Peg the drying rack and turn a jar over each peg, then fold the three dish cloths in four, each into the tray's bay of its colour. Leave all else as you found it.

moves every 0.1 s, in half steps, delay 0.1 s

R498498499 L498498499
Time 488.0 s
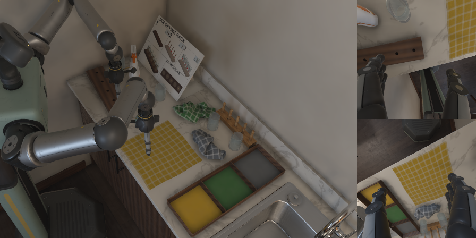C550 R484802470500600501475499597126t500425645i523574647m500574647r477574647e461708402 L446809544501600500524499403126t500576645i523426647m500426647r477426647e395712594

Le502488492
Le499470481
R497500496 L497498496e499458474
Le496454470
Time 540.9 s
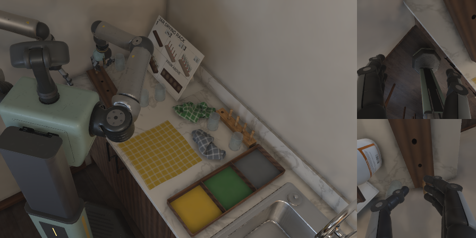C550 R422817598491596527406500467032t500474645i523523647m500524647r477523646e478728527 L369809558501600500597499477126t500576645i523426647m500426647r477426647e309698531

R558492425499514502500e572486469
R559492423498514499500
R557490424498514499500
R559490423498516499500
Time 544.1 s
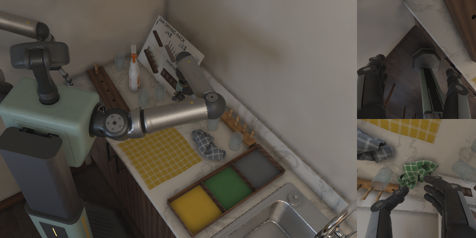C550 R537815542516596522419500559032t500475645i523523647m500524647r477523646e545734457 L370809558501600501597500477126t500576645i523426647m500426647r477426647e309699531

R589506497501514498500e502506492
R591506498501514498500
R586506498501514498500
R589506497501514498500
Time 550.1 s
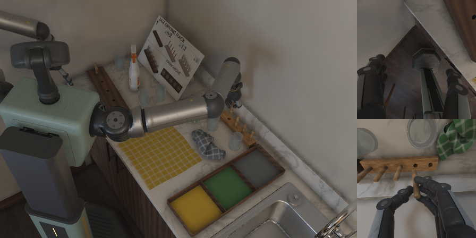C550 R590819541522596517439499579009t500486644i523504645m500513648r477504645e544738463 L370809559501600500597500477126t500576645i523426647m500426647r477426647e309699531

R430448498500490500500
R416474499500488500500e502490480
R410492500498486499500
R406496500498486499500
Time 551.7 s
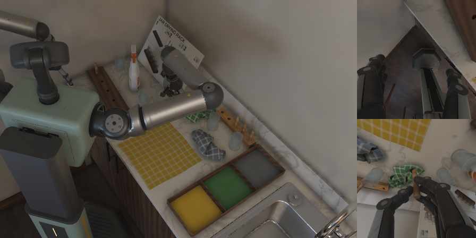C550 R514808544514596524412500548009t500486644i523503645m500513648r477504645e542728465 L369809559501600501597500477126t500576645i523426647m500426647r477426647e309699531

hold
hold
hold
hold
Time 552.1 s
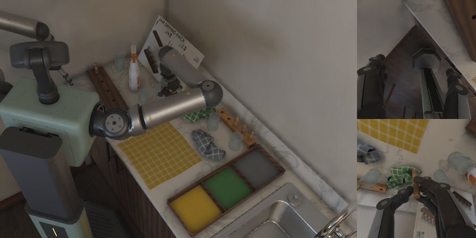C550 R513809544513596524412500547009t500485644i523503645m500512647r477503645e541727466 L369809558501600500597500477126t500576645i523426647m500426647r477426647e309699531

R459498507500490500500
R422500516500480500500
R407500519501476498500
R410500518500476500500e469476559
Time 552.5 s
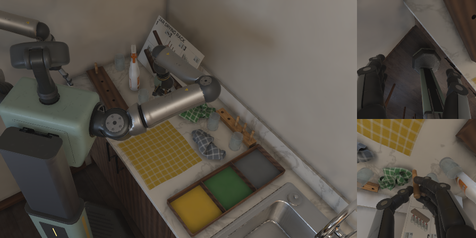C550 R500809547510596526407500536009t500485644i523503645m500512647r477503645e538725474 L369809559501600500597500477126t500576645i523426647m500426647r477426647e309699531

R410500518500476500500e464474560
R411502516500478500500e463480562
R411502516499476502500e461486561
R414500518500476500500e458488559
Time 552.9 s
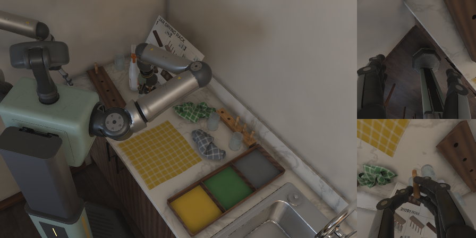C550 R482809551506596527402500521009t500485644i523503645m500512647r477503645e531720484 L369809559501600501597500477126t500576645i523426647m500426647r477426647e309699531

R411502519502476501500e453490559
R411502519502478501500
R413500524500478500500t500505499m500488495
R416502531500478500500
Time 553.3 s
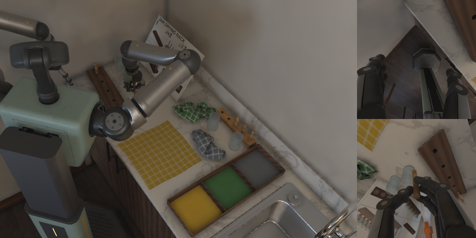C550 R463810556501596528400500504009t500485644i523503645m500512647r477503645e521717497 L369809559501600501597499477126t500576645i523426647m500426647r477426647e309699531

R423504544499482502500
R428508554499484502500e437502554
R434508559502486501500
R439508564502488501500
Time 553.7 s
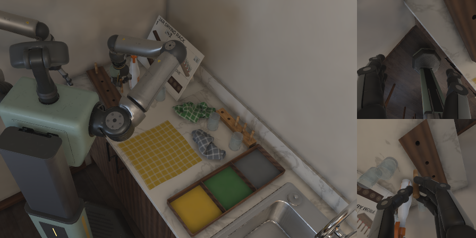C550 R444812568497596527401500489009t500485645i523503645m500512647r477503645e504718512 L369809559501600500597499477126t500576645i523426647m500426647r477426647e309699531

R441510568502490501500
R442508566502490501500
R440508565502488501500
R443508564502488501500e423512535
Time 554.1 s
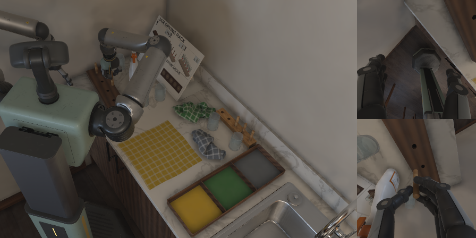C550 R432814582495596527402500482009t500485645i523503645m500512647r477503645e493720519 L369809559501600500597499477126t500576645i523426647m500426647r477426647e309699531

R443516564502490501500
R445522561503492499500
R457532547502494501500
R471536534502496501500
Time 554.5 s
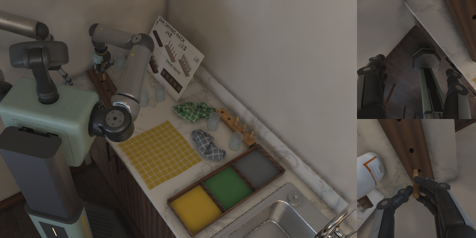C550 R420818596493596526403500475009t500485645i523503645m500512647r477503645e476724526 L369809559501600500597499477126t500576645i523426647m500426647r477426647e309699531

R487534518
R496526507
R500516500
hold
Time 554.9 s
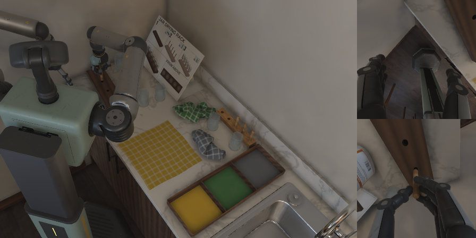C550 R417826600493596526403500474009t500485645i523503645m500512647r477503645e470731529 L369809559501600500597499477126t500576645i523426647m500426647r477426647e309699531

hold
hold
hold
R504498497
R506498497
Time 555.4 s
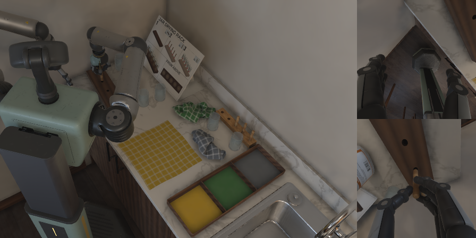C550 R417826600493596527403500474009t500485645i523503645m500512647r477503645e470731529 L369809559501600500597499477126t500576645i523426647m500426647r477426647e309699531

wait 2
R502498497
hold
R502500497
R500502496
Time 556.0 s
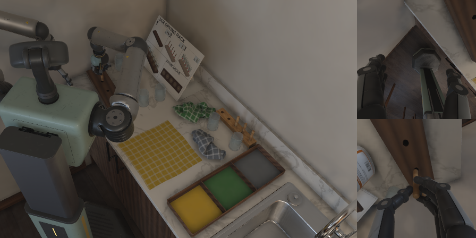C550 R417826600493596527403500474009t500485645i523503645m500512647r477503645e470731529 L369809559501600500597499477126t500576645i523426647m500426647r477426647e309699531

R498506495502498501500
R497508496504498500500
R499506497
R500504496
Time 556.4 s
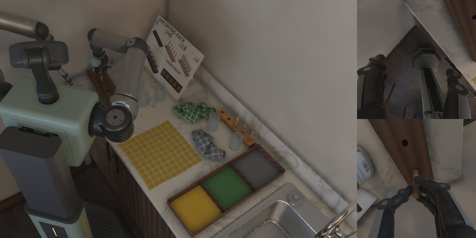C550 R416828600492596528404500473009t500485645i523503645m500512647r477503645e471732529 L369809559501600500597499477126t500576645i523426647m500426647r477426647e309699531

R500502496
R502502497
R502504497
R502506497
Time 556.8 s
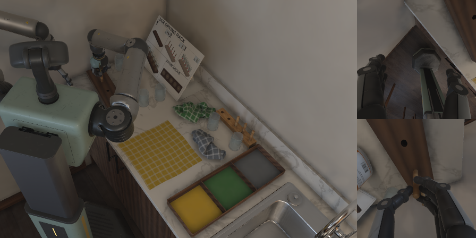C550 R416829599492596529404500473009t500485645i523503645m500512647r477503645e471733529 L369809559501600500597499477126t500576645i523426647m500426647r477426647e309699531

R501506498
R501508498
R502512497
R502512497
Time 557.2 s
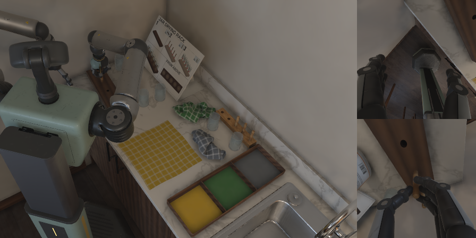C550 R416831600492596528404500473009t500485645i523503645m500512647r477503645e470734529 L369809559501600500597499477126t500576645i523426647m500426647r477426647e309699531

R502510497
R501510498
R501508498
R501506498
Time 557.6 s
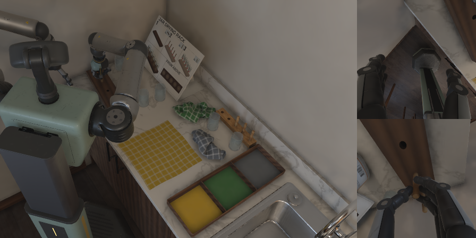C550 R416834600493596528404500473009t500485645i523503645m500512647r477503645e470736530 L369809559501600500597499477126t500576645i523426647m500426647r477426647e309699531

R502504497
hold
R502504497
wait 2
R500502496t500504499m500494498
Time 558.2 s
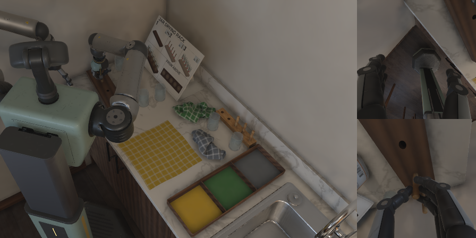C550 R416834600492595529404500473009t500484645i523503645m500511647r477503645e470736530 L369809559501600500597499477126t500576645i523426647m500426647r477426647e309699531

R500500496t500501500m500499500
Rt500499500i500501500m500501500r500501500
R502498497
Rt500499500i500502500m500501500r500502500
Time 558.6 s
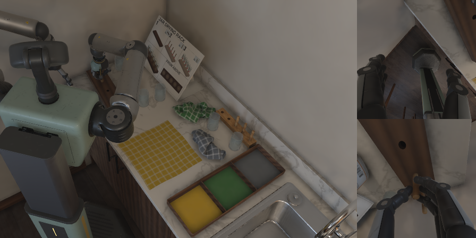C550 R416834600493596528404500473012t500483645i523504645m500513647r477504645e470736530 L369809559501600500597499477126t500576645i523426647m500426647r477426647e309699531

R502494497t500499500i500502500r500502500
R502486497t500495499i500505500m500504499r500505500
R502478497t500493499i500512501m500507499r500512501
R502470497t500490500i500517502m500510500r500516502
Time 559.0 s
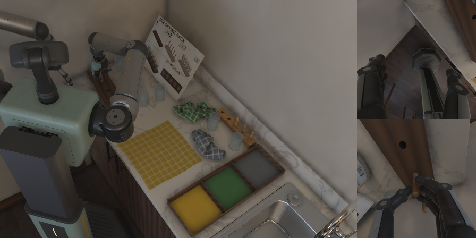C550 R416833600492596528404500473016t500481645i523507645m500515647r477507645e470736530 L369809559501600500597499477126t500576645i523426647m500426647r477426647e309699531

R502462497t500493500r500514501e496474495
R502452497t500497500i500509501r500509501
R502448497m500502500
R502464497t500501500i500502500
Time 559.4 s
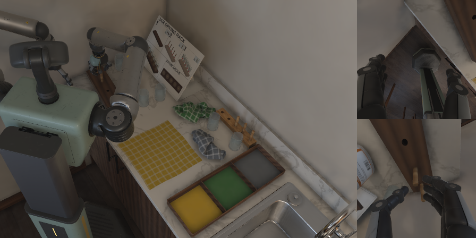C550 R416822600492595529404500473031t500474645i523522647m500523647r477522647e471728528 L369809559501600500597499477126t500576645i523426647m500426647r477426647e309699531

hold
Ri500501500r500501500
hold
R507498492500502500500
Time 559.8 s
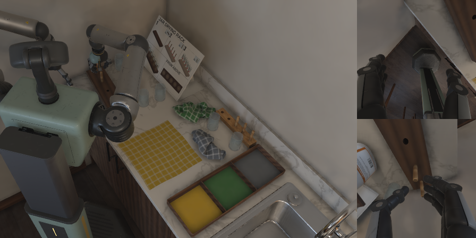C550 R416821599492596528404500473031t500475645i523523647m500523647r477523647e471728528 L369809559501600500597499477126t500576645i523426647m500426647r477426647e309699531

R528492467500506500500
R551486442500508500500
R564484428499510502500
R565486424497510501500
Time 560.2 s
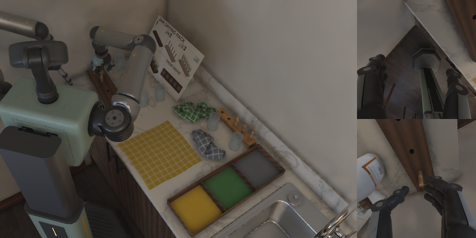C550 R423819592494596529403500477031t500475645i523523647m500523647r477523647e479726526 L369809559501600500597499477126t500576645i523426647m500426647r477426647e309699531

R564486426498510499500e569480468
R561486429498510499500e564480465
R561486429498512499500e565484461
R561484429498512499500e565488458
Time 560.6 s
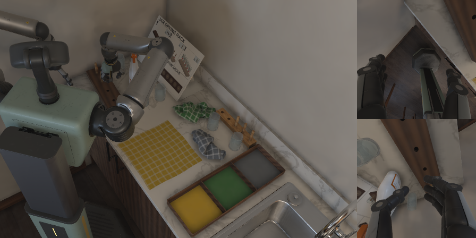C550 R437816576496596529401500485031t500475645i523523647m500523647r477523647e496721518 L369809559501600500597499477126t500576645i523426647m500426647r477426647e309699531

R562484431497510501500e561490456
R565486433497510501500e561492452
R571490439498514499500e558496450
R578492447498518499500e558498446
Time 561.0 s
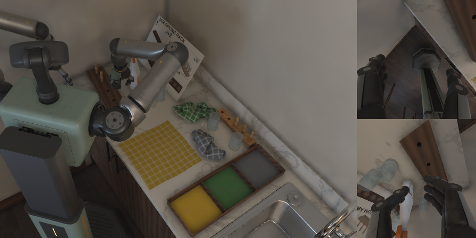C550 R451813562498596528400500494031t500475645i523523647m500523647r477523647e510719508 L369809559501600500597499477126t500576645i523426647m500426647r477426647e309699531

R582494461500520500500
R586496470500522500500
R588500474498524499500
R588498478498524499500
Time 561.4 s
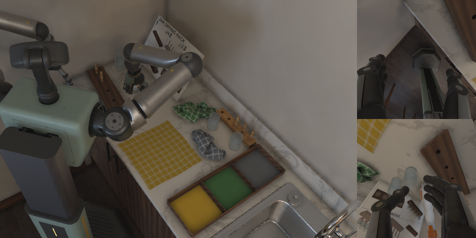C550 R472813553503596528401500512031t500475645i523523647m500523647r477523647e526721493 L369809558501600500597499477126t500576645i523426647m500426647r477426647e309699531

R590498479500524500500e541512443
R586498477500522500500e537512443
R587498476500522500500e534516443
R588498478501524498500
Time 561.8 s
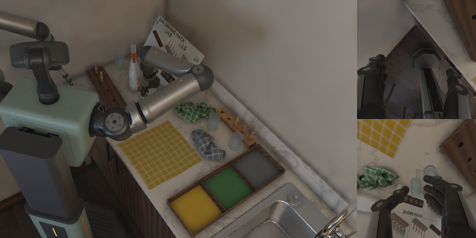C550 R492813549507596526404499529031t500475645i523523647m500523647r477523647e535724479 L369809558501600500597499477126t500576645i523426647m500426647r477426647e309699531

R588498478501524498500
R588498478500524500500
R587498480500522500500
R582500480499520497500
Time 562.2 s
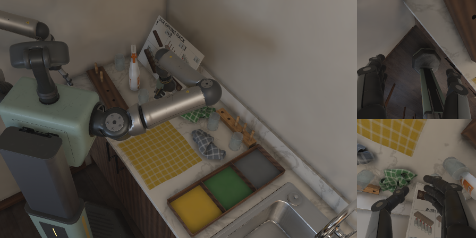C550 R510813545511596525410499544031t500475645i523523647m500523647r477523647e540728469 L369809558501600500597499477126t500576645i523426647m500426647r477426647e309699531

R551500487501512498500
R515498494500504500500
hold
hold
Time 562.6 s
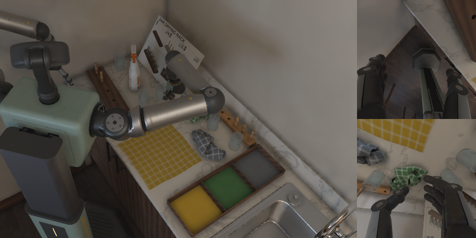C550 R520813543513596524414499551031t500475645i523523647m500523647r477523647e543731463 L370809558501600501597500477126t500576645i523426647m500426647r477426647e309699531

hold
hold
R497498498e496492507
R494498499e495490509
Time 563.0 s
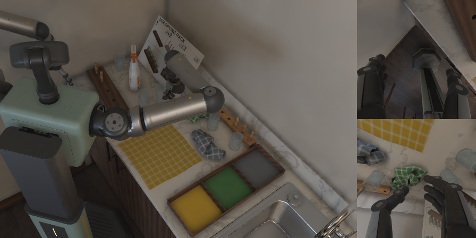C550 R519813543514596524414500551031t500475645i523523647m500523647r477523647e543731463 L369809559501600500597499477126t500576645i523426647m500426647r477426647e309699531

hold
hold
hold
hold
R537500491500508500500
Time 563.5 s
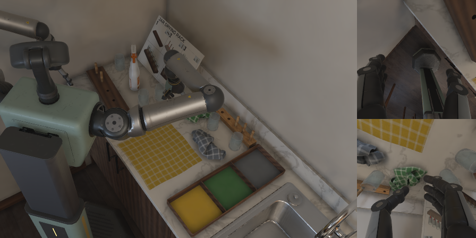C550 R519813543514596524414500550031t500475645i523523647m500523647r477523647e542730463 L369809559501600500597499477126t500576645i523426647m500426647r477426647e309699531

R577504486500514500500
R589506484500516500500
R589506484501516498500
R588504486501516498500
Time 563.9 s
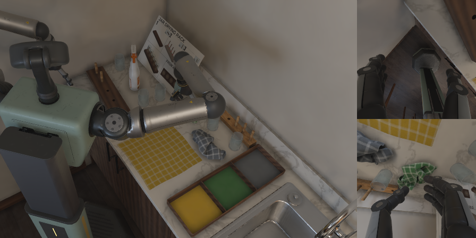C550 R532814541515596522418500558031t500475645i523523647m500523647r477524647e544734457 L369809558501600500597499477126t500576645i523426647m500426647r477426647e309699531

R589504484501516498500e504510477
R589504484501516498500
R588504486501514498500
R587504487500514500500
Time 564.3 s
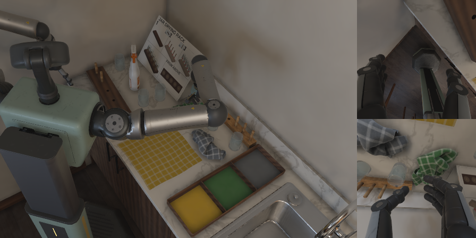C550 R555816537518596520427500568031t500475645i523523647m500523647r477524647e546738451 L369809558501600500597499477126t500576645i523426647m500426647r477426647e309699531

R588504486500516500500
R587506485501516498500
R587506485501516498500
R587504485501516498500e497490517
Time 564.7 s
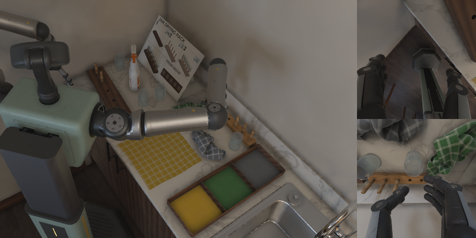C550 R575818534520596518435499576031t500475645i523523647m500523647r477524647e546739451 L370809558501600501597500477126t500576645i523426647m500426647r477426647e309699531

R588506486501516498500
R585514488501514498500
R576528488500512500500
R546536491501508498500e499518530
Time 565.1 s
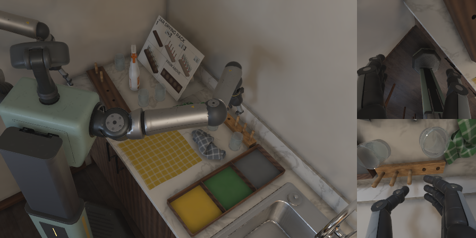C550 R592821531522596516443499582031t500475645i523523647m500523647r477524647e545738455 L369809558501600501597500477126t500576645i523426647m500426647r477426647e309699531

R514540496e501520514
R497534496e502522508
R495528497e501520510
R497524498500500500500e500514509
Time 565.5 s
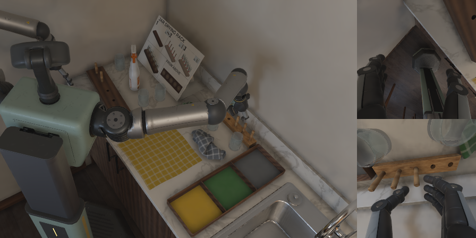C550 R599830530523596515446500584031t500475645i523523647m500523647r477524647e546743458 L370809558501600501597500477126t500576645i523426647m500426647r477426647e309699531

R496520500
R496516500
R497510498
R497504498
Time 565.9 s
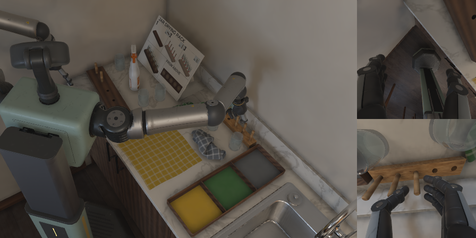C550 R599834531523596515446500584031t500475645i523523647m500523647r477524647e546744459 L370809558501600500597500477126t500576645i523426647m500426647r477426647e309699531

R497502498
hold
hold
hold
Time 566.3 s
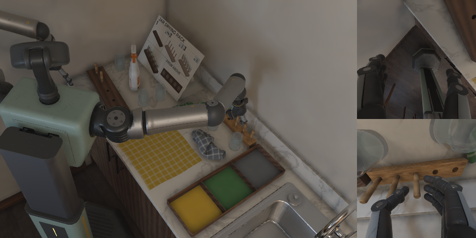C550 R599836530523596515446500584031t500475645i523523647m500523647r477524647e546745459 L370809558501600500597500477126t500576645i523426647m500426647r477426647e309699531

hold
hold
hold
R497494498
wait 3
Rt500504500i500496500m500496500r500496500
Rt500505500i500495500m500495500r500495500
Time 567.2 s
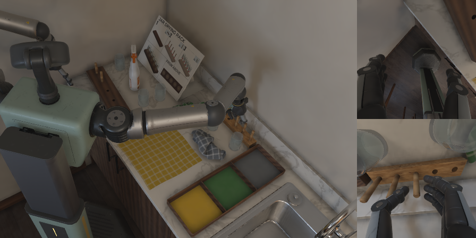C550 R599835531523596515446500584031t500475645i523523647m500523647r477523647e546745459 L370809558501600500597500477126t500576645i523426647m500426647r477426647e309699531

Rt500505500i500495500m500495500r500495500
Rt500505500i500495500m500495500r500495500
Rt500505500i500495500m500495500r500495500
Rt500505500i500495500m500495500r500495500
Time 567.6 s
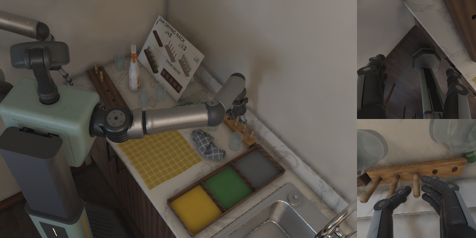C550 R599835530523596515446500584020t500480645i523518647m500518647r477518647e546745459 L370809558501600500597500477126t500576645i523426647m500426647r477426647e309699531

Rt500505500i500495500m500495500r500495500
Rt500505500i500495500m500494500r500495500
Rt500505500i500495500m500494500r500495500
Rt500500499i500495500m500499500r500495500
